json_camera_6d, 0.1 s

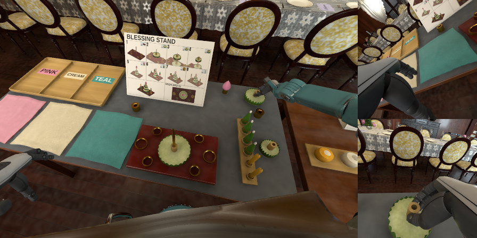R 406 -135 775, -38 22 90, 66 -61 43, 18, tips 15 31 124, 21 65 125, 4 63 125. L -409 169 449, 0 57 82, 14 81 -57, 96, tips 15 12 123, 21 -106 124, 4 -106 125. Base. Head -8 55. Camera 609, 0 -57 -82
{"right": {"position": [0.406, -0.135, 0.775], "rotation": [-0.646, -0.759, -0.081, 0.664, -0.611, 0.431], "gripper": 0.018, "thumb": [0.015, 0.031, 0.124], "index": [0.021, 0.065, 0.125], "middle": [0.004, 0.063, 0.125]}, "left": {"position": [-0.409, 0.169, 0.449], "rotation": [0.990, -0.114, 0.079, 0.139, 0.812, -0.568], "gripper": 0.096, "thumb": [0.015, 0.012, 0.123], "index": [0.021, -0.106, 0.124], "middle": [0.004, -0.106, 0.125]}, "base": [0.000, 0.000, 0.000], "head": [-0.139, 0.961]}

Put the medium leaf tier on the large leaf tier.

{"right": {"position": [0.404, -0.149, 0.745], "rotation": [-0.646, -0.759, -0.082, 0.664, -0.612, 0.431], "gripper": 0.003, "thumb": [0.017, 0.047, 0.119], "index": [0.020, 0.055, 0.122], "middle": [0.004, 0.056, 0.122]}, "left": {"position": [-0.409, 0.170, 0.449], "rotation": [0.990, -0.114, 0.079, 0.139, 0.812, -0.567], "gripper": 0.096, "thumb": [0.015, 0.012, 0.123], "index": [0.021, -0.106, 0.124], "middle": [0.004, -0.106, 0.125]}, "base": [0.000, 0.000, 0.000], "head": [-0.138, 0.961]}
